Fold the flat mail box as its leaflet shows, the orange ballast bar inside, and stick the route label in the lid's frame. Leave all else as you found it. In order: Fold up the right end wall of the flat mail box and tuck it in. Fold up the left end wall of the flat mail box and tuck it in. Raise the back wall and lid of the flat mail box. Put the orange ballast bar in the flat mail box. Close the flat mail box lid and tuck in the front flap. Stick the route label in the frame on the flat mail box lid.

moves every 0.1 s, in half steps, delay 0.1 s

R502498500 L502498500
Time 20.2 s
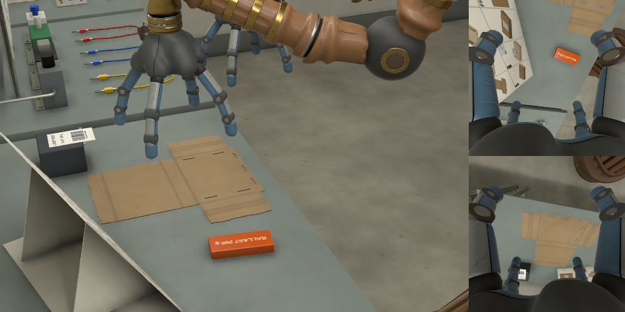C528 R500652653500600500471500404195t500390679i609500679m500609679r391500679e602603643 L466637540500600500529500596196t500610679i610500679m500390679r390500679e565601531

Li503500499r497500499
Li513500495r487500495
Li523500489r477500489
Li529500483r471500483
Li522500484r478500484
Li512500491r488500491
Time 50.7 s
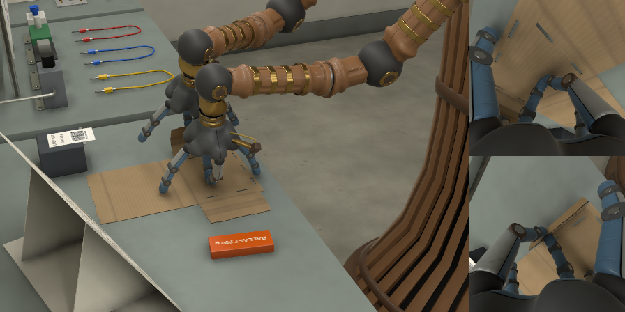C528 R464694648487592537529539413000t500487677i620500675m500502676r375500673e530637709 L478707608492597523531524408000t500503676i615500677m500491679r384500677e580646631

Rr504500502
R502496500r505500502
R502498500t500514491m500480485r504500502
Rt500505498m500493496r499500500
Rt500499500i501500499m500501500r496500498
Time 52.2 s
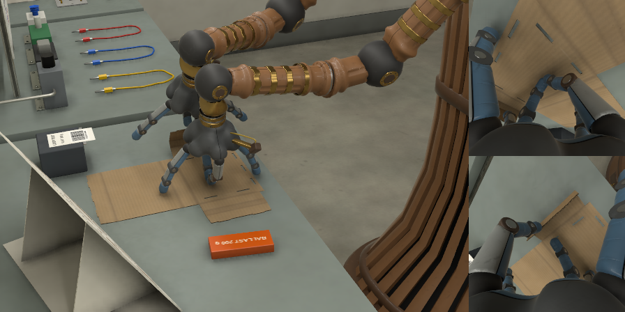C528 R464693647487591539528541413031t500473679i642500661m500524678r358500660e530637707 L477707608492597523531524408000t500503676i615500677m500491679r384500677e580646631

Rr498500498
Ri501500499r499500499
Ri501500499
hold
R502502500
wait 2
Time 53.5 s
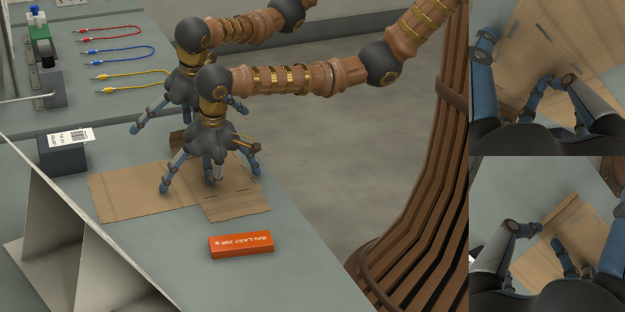C528 R464690648490595530530531410030t500475679i646500658m500524679r355500658e531639713 L477707608492597523530524408000t500503676i615500677m500491679r384500677e580646631

R493484520464500487500e510512544
R493490522464498487500
R493494524464494487500
R491498522468490487500
R491502520471484485500
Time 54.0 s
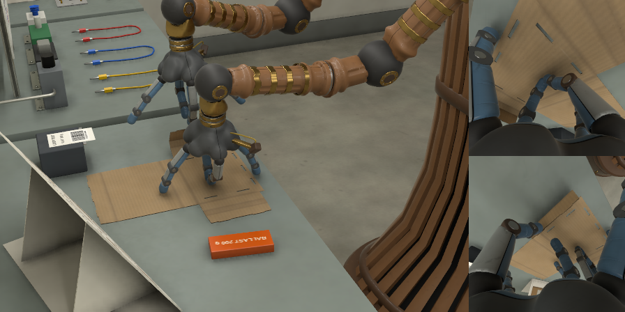C528 R463686653501600496533496406030t500475679i646500658m500524679r355500658e536644725 L477707608492597523531524408000t500503676i615500677m500491679r384500677e580646631

R493504518473478485500
R493508516476476487500
R493508516478474487500
R493510514478474487500
R493516514476478487500
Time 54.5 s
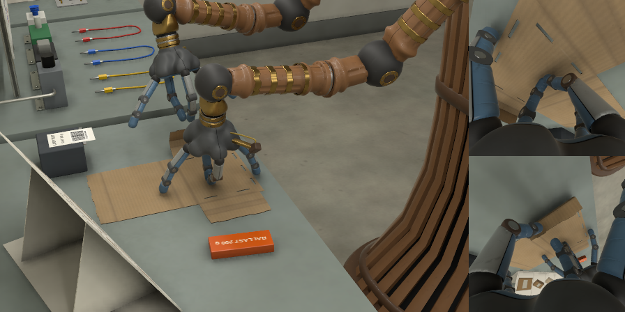C528 R461687657520594471549465420030t500475679i646500658m500524679r355500658e534643730 L477707608492597523531524408000t500503676i615500677m500491679r384500677e580646631

R495524514475484485500
R498528512477496483500
R500534506481508485500
R504542490486500489500
R509546476492488494500
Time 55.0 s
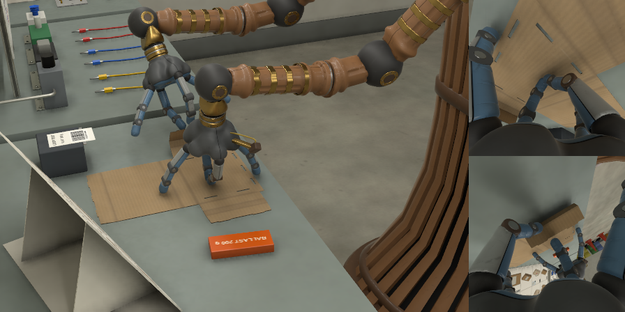C528 R460694660536581454549441436030t500475679i646500658m500524679r355500658e532640731 L477707608492597523531524408000t500503676i615500677m500491679r384500677e580646631

R511536468496494498500
R513524468498508498500
R513510472498516500500
R511500474500520502500
R513496474504518504500
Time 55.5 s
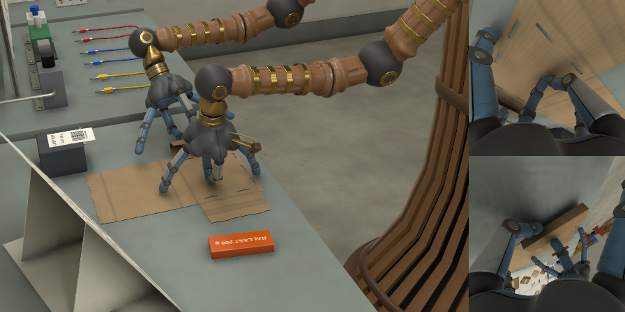C528 R462702653539577449546436439030t500475679i646500658m500525679r355500658e532641727 L477707608492597523531524408000t500503676i615500677m500491679r384500677e580646631

R511494476508514506500t500501499
R507494484506508504500
hold
hold
Rt500502499
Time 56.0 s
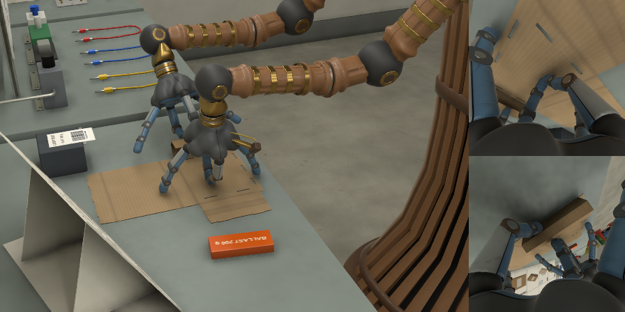C528 R464701648531580448541440432032t500474679i646500658m500525679r355500658e538645727 L477707608492597523531524408000t500503676i615500677m500491679r384500677e580646631

R502500496502500500500m499499500
R506500490510504504500t500502499
R509500482518508511500t500502499
R509500482520510513500t500502499
R509500486520510511500
